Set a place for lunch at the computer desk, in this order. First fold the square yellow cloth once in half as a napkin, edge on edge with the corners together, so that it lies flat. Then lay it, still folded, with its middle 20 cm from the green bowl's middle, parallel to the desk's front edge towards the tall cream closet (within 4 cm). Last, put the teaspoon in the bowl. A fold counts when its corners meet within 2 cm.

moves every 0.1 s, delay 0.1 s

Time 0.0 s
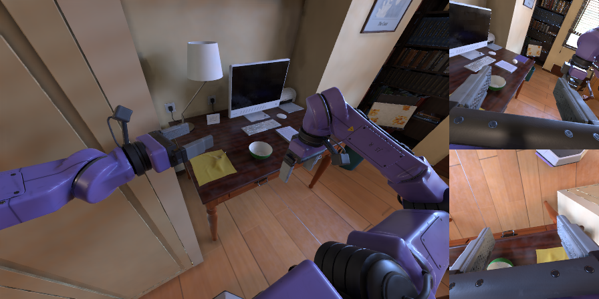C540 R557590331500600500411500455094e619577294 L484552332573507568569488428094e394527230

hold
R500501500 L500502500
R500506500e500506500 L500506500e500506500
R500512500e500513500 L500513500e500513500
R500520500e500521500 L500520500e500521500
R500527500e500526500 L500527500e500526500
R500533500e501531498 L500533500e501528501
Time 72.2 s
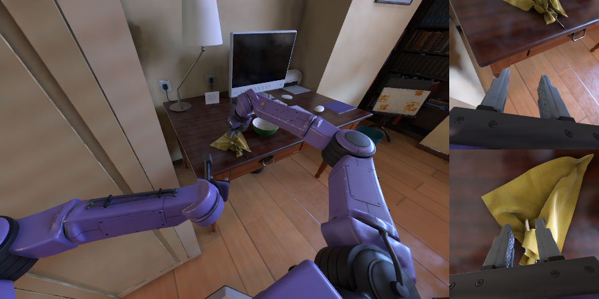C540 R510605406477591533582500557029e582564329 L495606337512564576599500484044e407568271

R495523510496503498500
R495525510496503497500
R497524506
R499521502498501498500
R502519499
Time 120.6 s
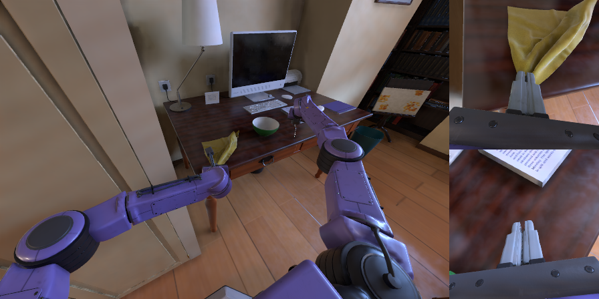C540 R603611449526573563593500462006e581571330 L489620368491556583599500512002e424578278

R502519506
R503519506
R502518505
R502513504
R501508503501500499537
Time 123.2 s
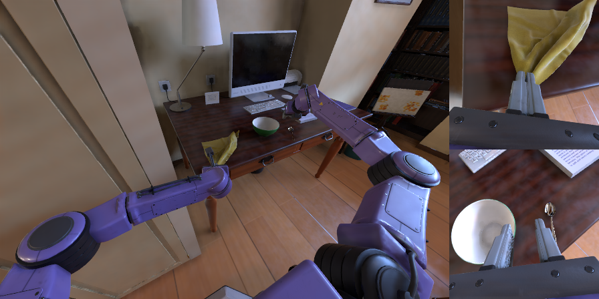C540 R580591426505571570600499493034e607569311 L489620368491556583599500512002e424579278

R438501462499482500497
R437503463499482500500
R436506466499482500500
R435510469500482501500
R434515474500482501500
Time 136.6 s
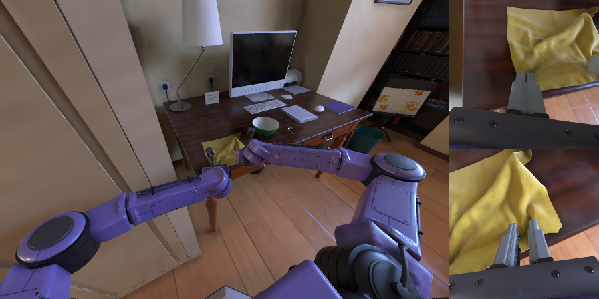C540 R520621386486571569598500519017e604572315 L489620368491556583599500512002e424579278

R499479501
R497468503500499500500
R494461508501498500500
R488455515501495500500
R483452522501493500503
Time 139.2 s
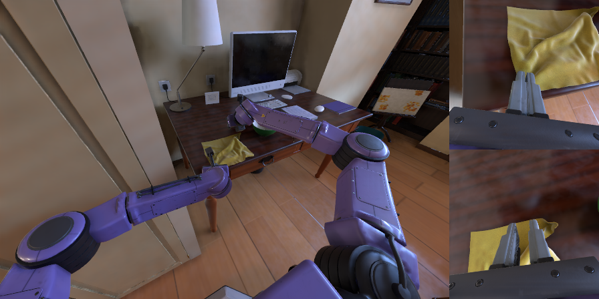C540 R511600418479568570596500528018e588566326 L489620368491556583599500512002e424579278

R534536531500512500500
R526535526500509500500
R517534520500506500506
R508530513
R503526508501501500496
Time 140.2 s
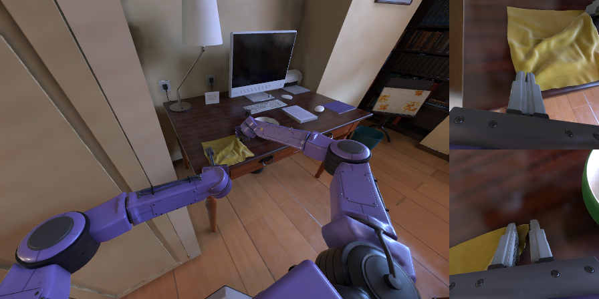C540 R523621430489568572599500516020e585572329 L489620368491556583599500512002e424579278

R500503501499500500495
R500503502
R500502502499500500497
R500502502
R500503502500500499495
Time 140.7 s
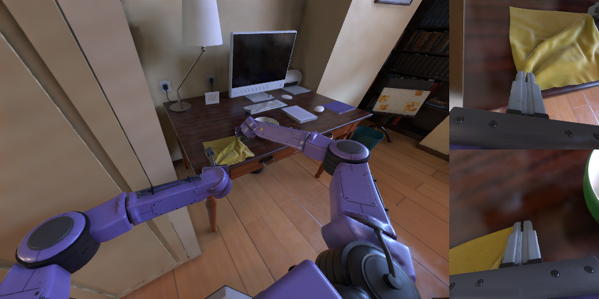C540 R522621430488568572599500516002e584572329 L489620368491555583599500512002e424579278

hold
R500503500
hold
hold
hold
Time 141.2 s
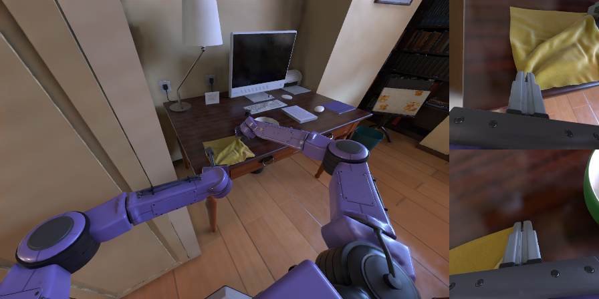C540 R522621431489568573599500516002e584572329 L489620368491555583599500512002e424579278

R500501500
R499491500
R497480501 L499500501
R494466502 L498500501
R492456503
R489450504501500500500e492487502 L497500501
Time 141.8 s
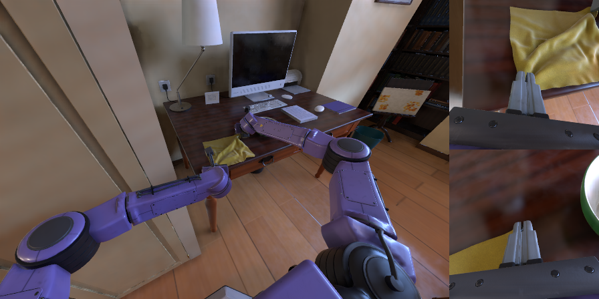C540 R521613431489568572599500516002e583569329 L489620368491556583599500512002e423579278

R488450506 L498500501
R486463512502501501500 L498500501
R485482518503501501500 L498500501
R486505521504500501500 L498500501
R488522521504500500500 L498500501
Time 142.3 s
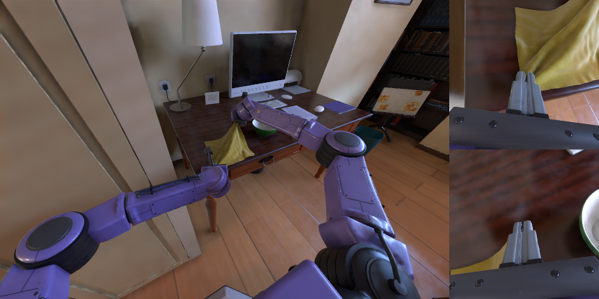C540 R516601435489567574599500515002e579566331 L488620368491555583599500512002e423579278

R492531517 L498500501
R494533513502500500500 L498500501
R496532510 L498500501
R497530507 L498500501
R499522505
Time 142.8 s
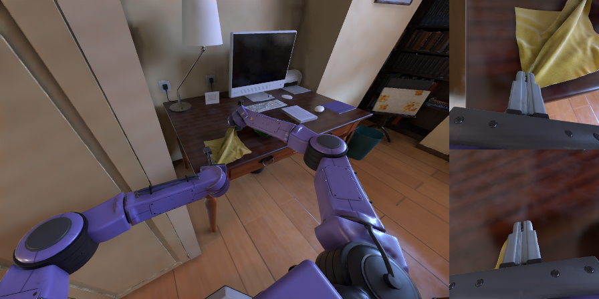C540 R513612441489564576599500515002e572570333 L487620369491556583599500512002e423579278

hold
hold
hold
hold
R499507501
R499512501
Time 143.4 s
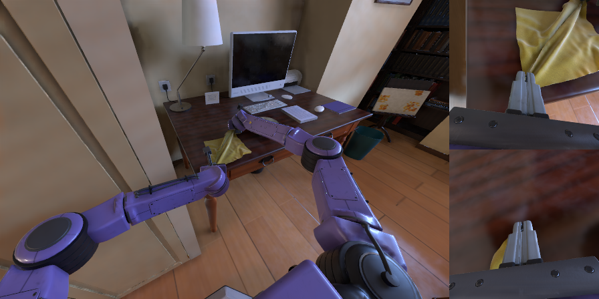C540 R513617442488564576599500515002e570573334 L487620369491555583599500512002e423579278

R499512501
R500508501500500500518
hold
hold
hold
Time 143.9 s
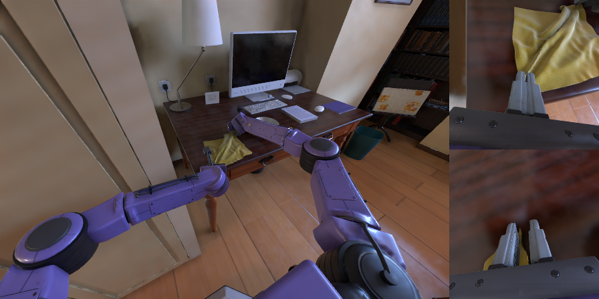C540 R513620442488564576599500515020e569574334 L487620369491556583599500512002e423579278

R500498499
R500489499
R499478499
R492469495500498500500
R483466488500495500504
R469470479499490500500
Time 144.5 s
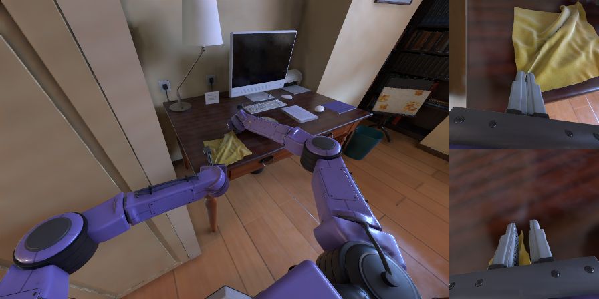C540 R513615442488564576599500516020e570572334 L487620369491556583599500512002e423579278

R457477470499486500500
R448484464499483500500
R445490462499482500500
R448498464499484500500
R453507468499486500503
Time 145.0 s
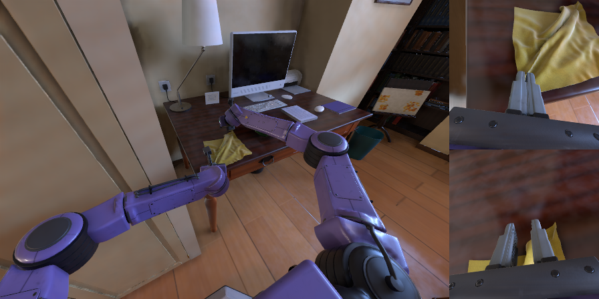C540 R497606431475565572595500532024e571568333 L487620369491556583599500512002e423579278

R459517473499488500500e492510503
R466525477500490500495e493513503
R473527482500492500500
R480526486500494500500
R487523491
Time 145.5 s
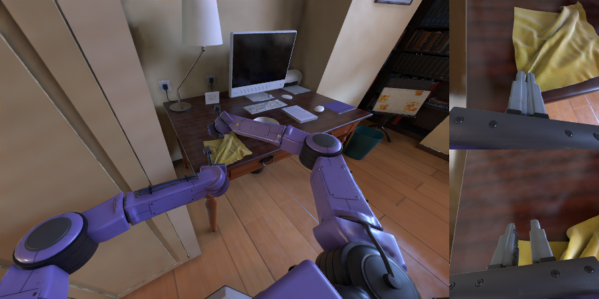C540 R482612421465566567588500547021e568570334 L487620369491556583599500512002e423579278

R493520495
R497518497
R498515499
R493511500500498500500
R487506500500497500500
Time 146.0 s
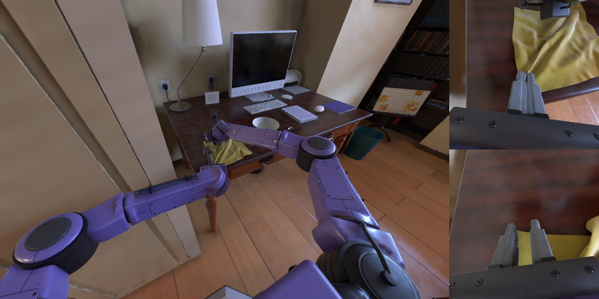C540 R478620419462566566587500550021e567573335 L487620369491556583599500512002e423579278

R481503500501495500500
R479503500500495501500 L499500500
R478503500500494501500
R477503500500494501500
R478503500500494500500
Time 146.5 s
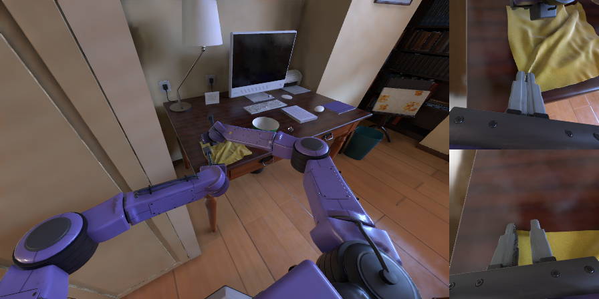C540 R472621419458565564584500555021e562574336 L487620369490555583599500512002e422579278

R479503500501495500500
R484503501500496500500
R490501500
R496490501
R499478500
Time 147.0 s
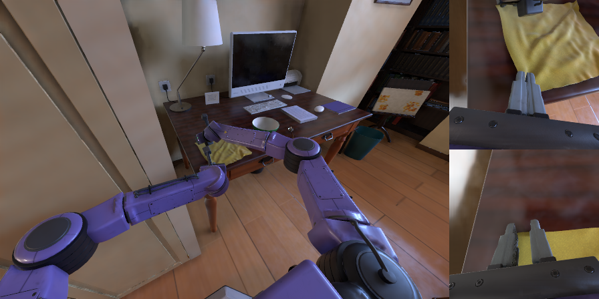C540 R465621419454564561580500560021e557575336 L487620369490555583599500512002e422579278

R505463499
R512454495500501500500
R526450491500502500500
R537450487500503500500
R546451484499504499500
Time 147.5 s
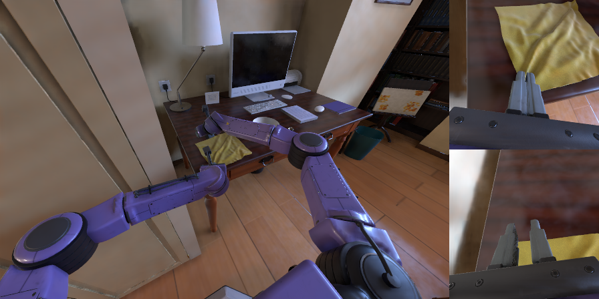C540 R469607417455564562581500559021e565567335 L487620369491556583599500511002e423579278

R551451482499504499503
R553453480499505499500
R555457478499505499489
R557463475499505500500
R557469474499505500497
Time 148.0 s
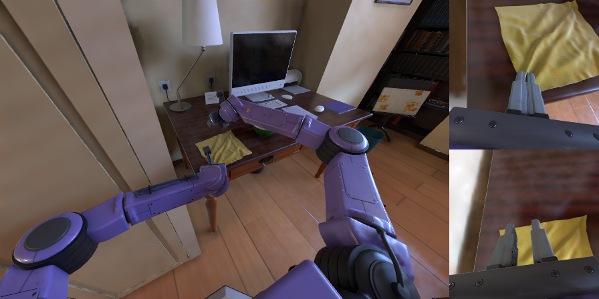C540 R489588410459565564584500554013e583561328 L487620369491556583599500512002e422579278

R551476476499504500500
R541483480499503499500
R526490487499502499500
hold
hold
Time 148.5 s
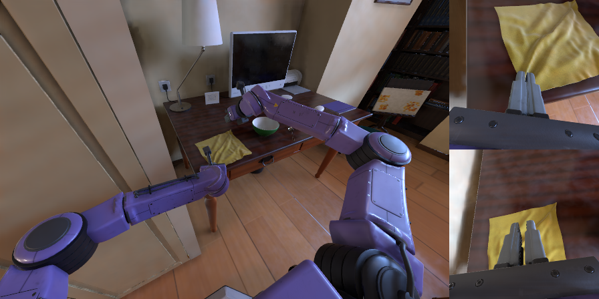C540 R505581402462565565586500550010e594561321 L487620369491556583599500512002e422579278

R502500499
hold
hold
R495507506500500500510 L500500500500500500518
R489515513500499500527 L500500500500500500522
R481526521500498501500 L500499500
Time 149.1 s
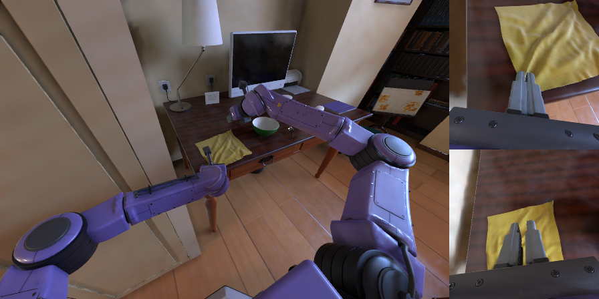C540 R506580402462566565587500550021e595561321 L487620369491556583599500512004e422579278

R475534527501497501517e477509517 L500497500
R472539531e471512520 L501488498499500500500
R471541533501497500518 L503479494498500500506
R470542534501497500500 L506474483498501500500
R471542533502497501508 L510475470497503500505
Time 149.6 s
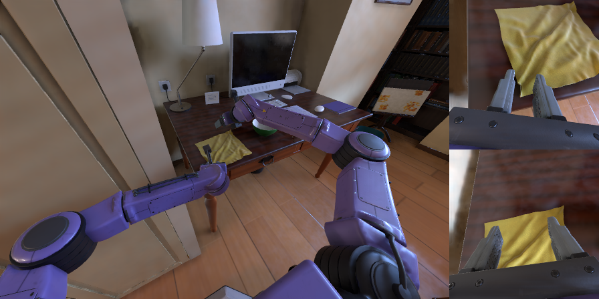C540 R496595413460566564585500553072e584565328 L487617368491556582599500512030e422576278

R474541529502497501500 L515478456496506500500
R478540524 L518481445496508500505
R484539518 L520482439495509500500
R489538513 L518482435495510500504
R493534509 L509483436495511501500
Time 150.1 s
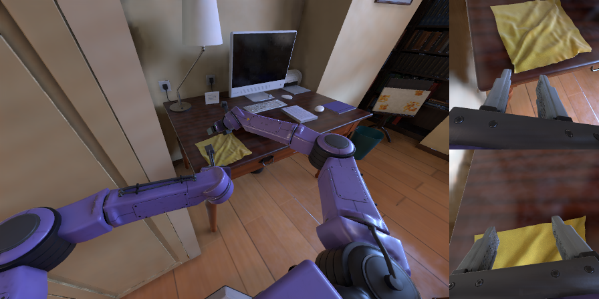C540 R488609423458565564583500555080e574570333 L493609352497560580600500504040e417570276

R495529506 L499484437495513501500
R497523503 L484486443495517501500
R498518502 L471487449495521501500
R499512505500499500500 L459488455496523501500
R500506510 L451489459496524501500
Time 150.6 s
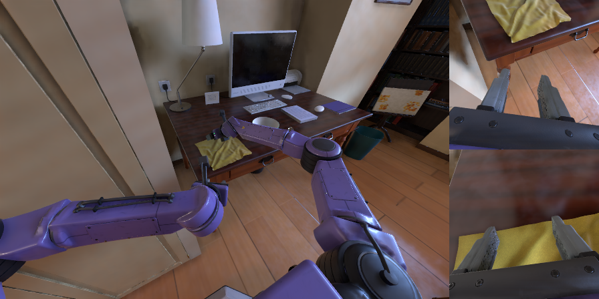C540 R486620426458564564583500555080e570574334 L491603329511564576599501485044e403565268

R500502513501498501500 L447490461496524502500e433519430
R501502516501498501500 L446491462496524502500
R501502516501498501500 L447491463496523501500
R501500516501498500500 L450492465497522501500
R501491512 L458493471498518501500
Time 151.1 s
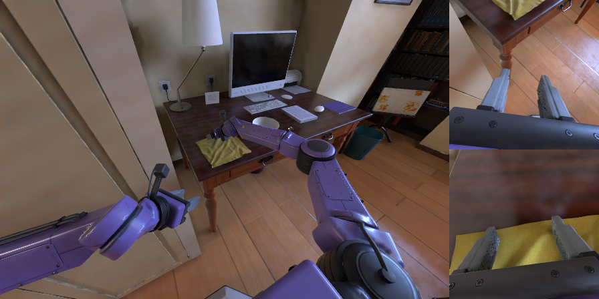C540 R486621430455563563582500557080e567576335 L472598314532569565589501455044e379571243

R500480507500499500500 L468494478498514500500
R502468500 L480496487
R507460493 L490497493499505500500
R514457483 L496499497
R521457474499500499500
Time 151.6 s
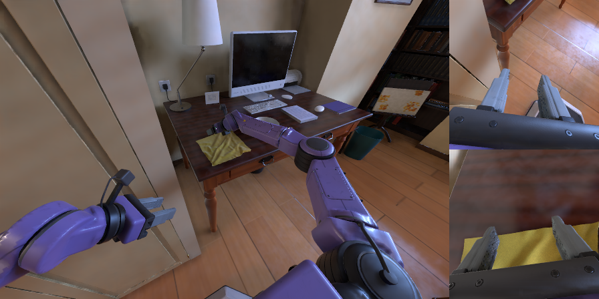C540 R487613432455563563581500558080e567573335 L460596306542570557580500440044e372573223

R528458466498501499500
R531459461498501499503
R533461458498501499500
R533464455498501499465
R534469453497501498500
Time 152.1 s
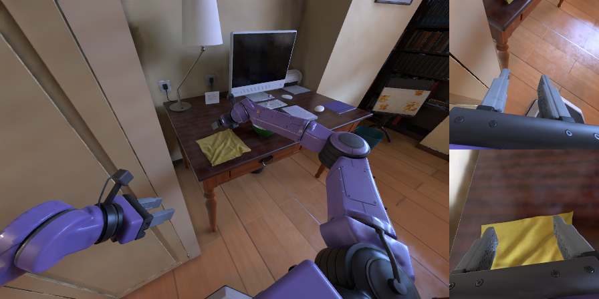C540 R496597420456564563582500558083e582566329 L459596306543570557579500439044e372573223

R534473450497500498460
R534478449497500498474
R532482450497500498484
R528487457
R521491466
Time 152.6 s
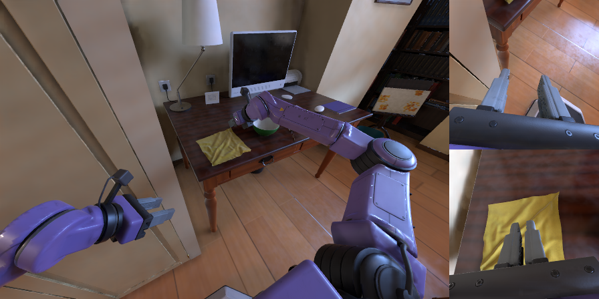C540 R509586402458567561582500557009e599564319 L459596306543570557579500439044e372573223

R513495479
R507497489
hold
hold
hold
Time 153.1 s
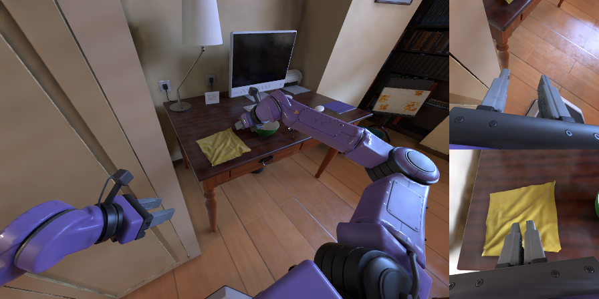C540 R515584393458568560582500557009e605566313 L459596306543570557580500439044e372573223

hold
R506511503499501499504
R513522506499502499509
R523538510498504499500
R530549513497505499505
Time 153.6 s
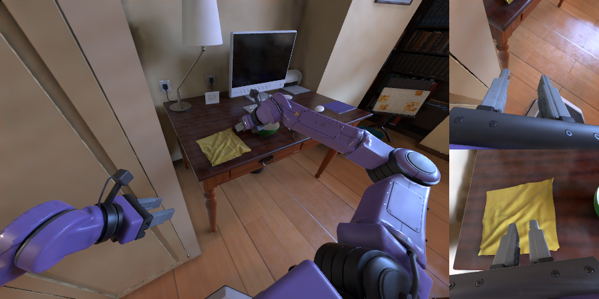C540 R517587394459569560583500556018e606567313 L459596306543570557580501439044e372573223

R535557514497506498500
R535559515497506498500
R529558513497505498500
R522553511498504499500
R513543507
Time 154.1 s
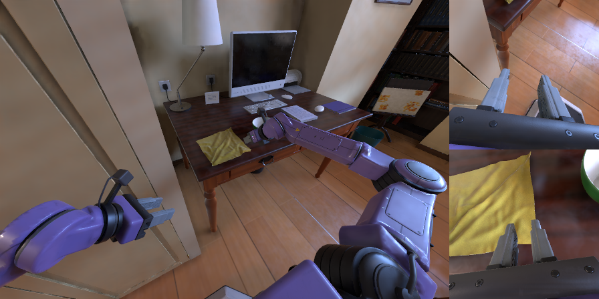C540 R529609399465572560587500550023e609572309 L459596306543570557580501439044e372573223

R506534504500502499505
R502525502
R500519501
R500512500500500500497
R500507500500500500489
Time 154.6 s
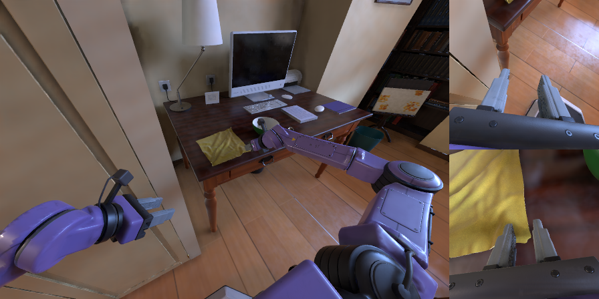C540 R531621401467572561588500548027e609574309 L459596306543570557580501439044e372573223

hold
R500503501499500500492
R500503502
R500503502499500500497
R499503503
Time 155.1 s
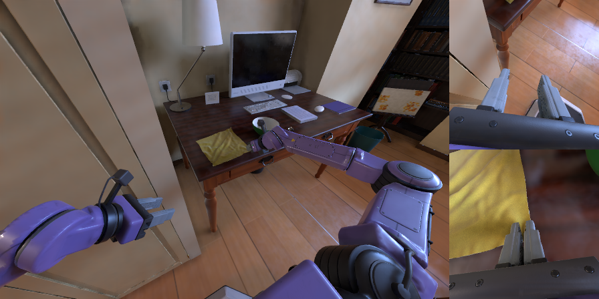C540 R531621401467572561588500548003e609574310 L459596306543570557580501439044e372573223

hold
hold
R500503500
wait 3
R500501500
R496493498
R490482496
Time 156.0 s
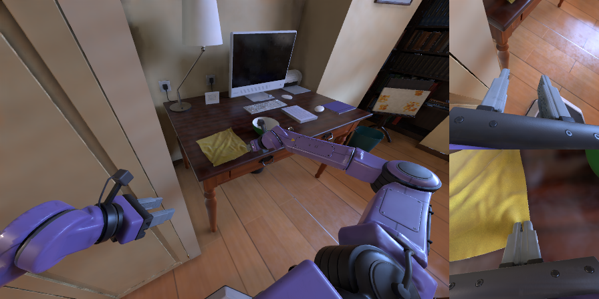C540 R531621402467572561588500548003e609574310 L459596306543570557580501439044e372573223

R481469493500499500500
R473460490500498500500
R465454487500497500500
R460453485500496499500e486489515
R457452483500496499500e482486517
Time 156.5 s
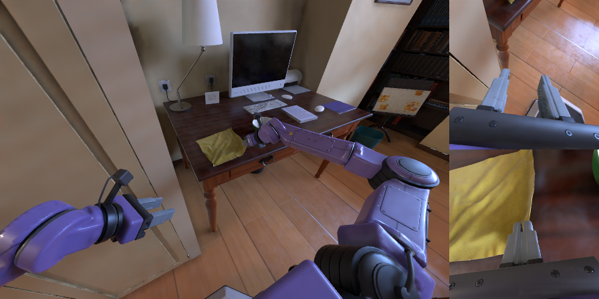C540 R522609398465572560587500550003e606570313 L459596306543570557580501439044e372573223

R456455482500495500500
R455467479500494500500
R455484476499494500500
R458508473499493500500
R462524472499494500500
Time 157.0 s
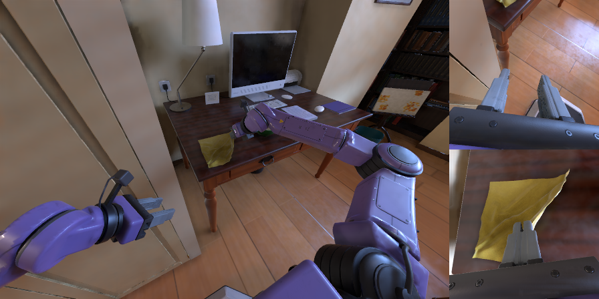C540 R507596392462573557583500555003e600566318 L459596306543570557580501439044e372573223

R470530475500494500500
R477527480500495500500
R486518487
hold
hold
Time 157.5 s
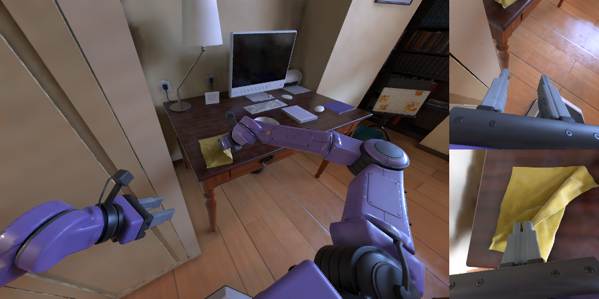C540 R496604383459573554579500561003e596566321 L459596306543570557580501439044e372573223

hold
hold
hold
R493505495
R486511490
R480516485
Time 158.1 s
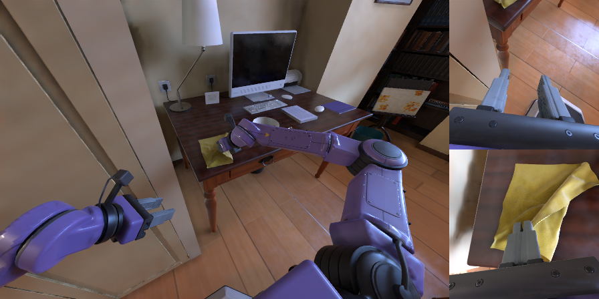C540 R495606382458573554579500561003e596566321 L459596306543570557580501439044e372573223

R477519483
R475520482
R474520481
R474520481
R474520481
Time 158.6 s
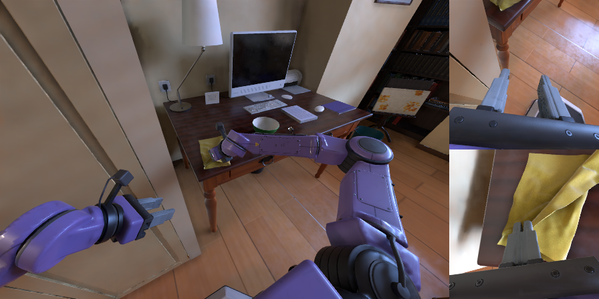C540 R485613375458573554579500561003e588566326 L459596306543570557580501439044e372573223

R476519482
R479516484
R486511489e486506507
hold
hold
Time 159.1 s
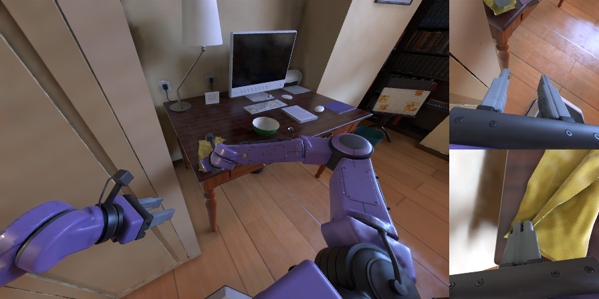C540 R477620369458573554579500561003e583567329 L459596306543570557580501439044e372573223

hold
hold
hold
R500501500
R500501500499500500515
hold
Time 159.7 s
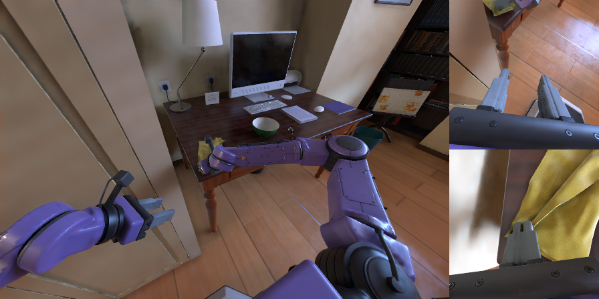C540 R476621369458573554579500561003e582569330 L459597306543570557580501439044e372574223

hold
hold
R500498500
R500489500
R501477501
R505465507501502500500
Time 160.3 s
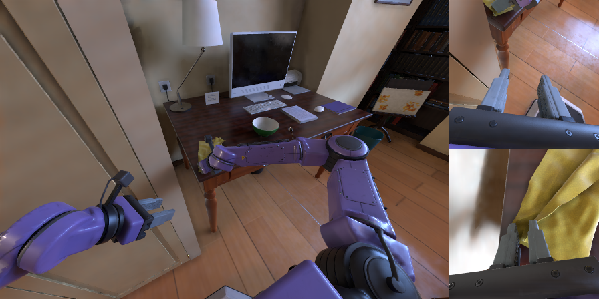C540 R476620369458574553579500561018e582568330 L459597306543570557580501439044e372574223

R511456515502504501500 L502500501500499500503
R517451525503506501500 L510501506501496500500e504502516
R522448533503508502500 L521503513501492499492
R524448539503509502500 L535505522502486499500
R525449543503510502495 L546506529503482499496
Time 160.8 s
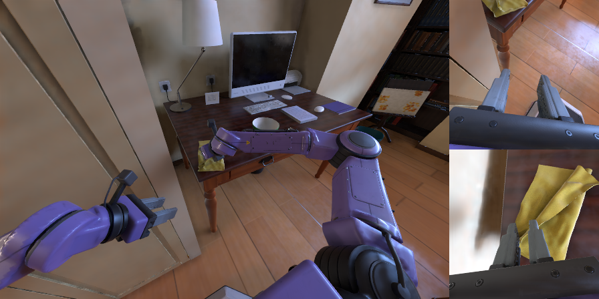C540 R482602376461571558583500556018e586562327 L463597308540570559582501443039e374573231

R524452547504512502500 L554507534504479499500
R522456549504513502496 L557507537505477498496
R517464544503512502500 L555508540505476498500
R513473536503510501500 L550509543505475498500
R508483523 L538510547506474498500
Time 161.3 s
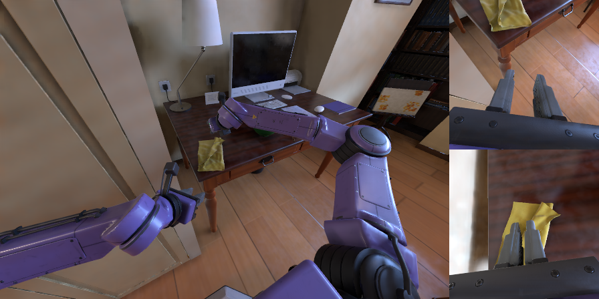C540 R489586392468568566590500544010e585558326 L481600320525567570594501465031e387569255

L524511551506474499497
L507512554506475499507
L494513557506476500500
L485514558506477500500
L480514557506478500500e530510515
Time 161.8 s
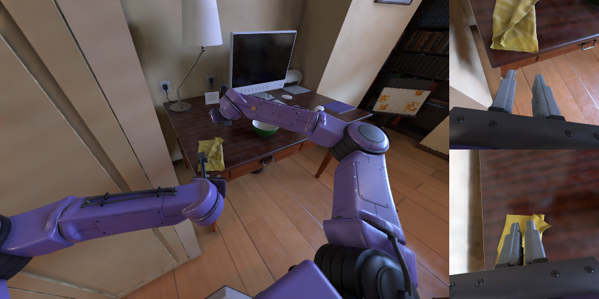C540 R491582398471567569592500539010e583557327 L489605342499562579600501501028e412566273

L481511549505481500500e525512512
L484509538504485500503e520510509
L489505524503490500500
L494503512502495500495
hold
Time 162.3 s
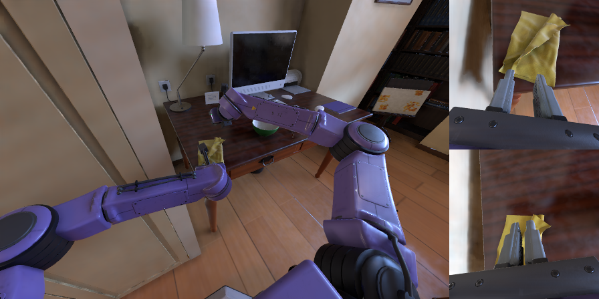C540 R491582398471567569592500539010e583557327 L484609357482558580598500522031e419568276

hold
hold
hold
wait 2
R496506502499497500505
R492514505498493499515
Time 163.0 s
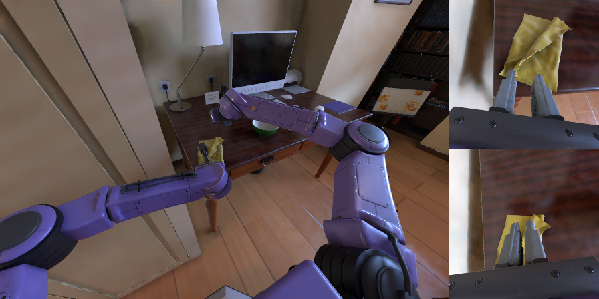C540 R491582398471567568592500540015e583557327 L483609359481557580597500524026e419569276

R486525509497488498500
R481533512496484498511
R478540514496481497500
R477543515496479497511
R477544516496478497500
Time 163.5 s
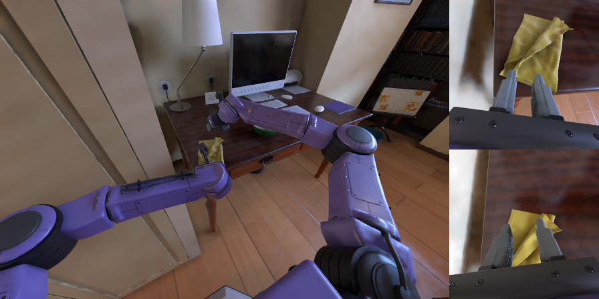C540 R485593402462571559584499555046e580560329 L483609358481557580597500524026e419569276

R478544515496478497503
R480541514496481498500
R482538512497484498500 L501500500500500500503
R486536510498489499500 L507499501499502500500
R488535508499492499500 L515498503499504500495
